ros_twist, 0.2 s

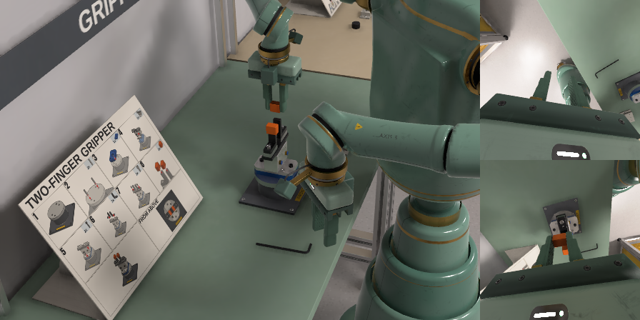R 344 -166 1076, -1 -2 -100, -72 69 -1, 24. L 440 291 1094, 1 0 -100, 1 -100 0, 34. Base. Camera 855 1140 1923, -25 -78 -58, -94 34 -6

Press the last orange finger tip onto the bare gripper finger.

right_twist: {linear: {x: 0.013, y: 0.053, z: -0.015}, angular: {x: 0.04, y: -0.02, z: 0.06}}
right_gripper: {position: 0.014}
left_twist: {linear: {x: 0.000, y: 0.000, z: 0.000}, angular: {x: 0.00, y: 0.00, z: 0.00}}
left_gripper: {position: 0.034}
cmd_vel: {linear: {x: 0.000, y: 0.000}, angular: {z: 0.00}}
